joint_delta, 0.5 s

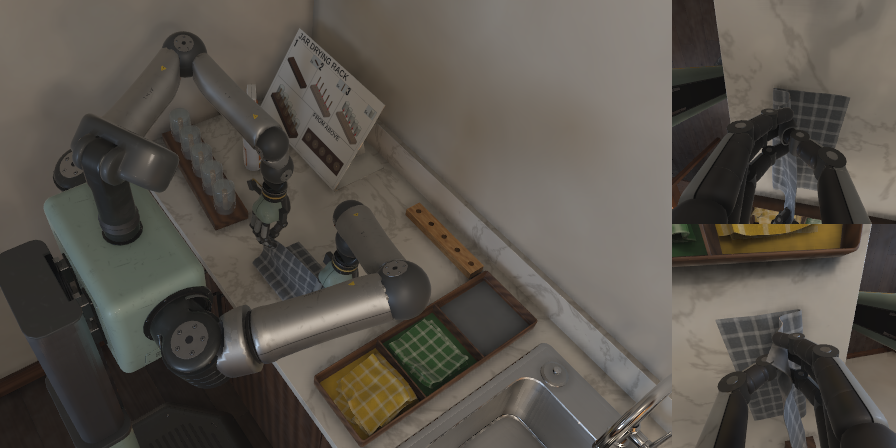R joints 111 27 -120 111 -64 19 -9, 448 -122 1003, -16 3 -99, -99 0 16, 0, tips 0 -7 145, 23 -4 145, 0 10 149, -23 0 145. L joints 111 29 -115 118 -67 16 -4, 426 116 1022, -12 -3 -99, 99 0 -12, 0, tips 0 5 146, 23 1 146, 0 -11 149, -23 2 146. Torso joints 810. Base. Camera -126 -766 2320, 42 49 -76, 81 -59 8

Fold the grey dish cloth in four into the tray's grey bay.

R496498500488499509490500t500508496i500501501m500490496r500498499 L496499500492498504493500t500495498i500500500m500509497r500500500 B500500500
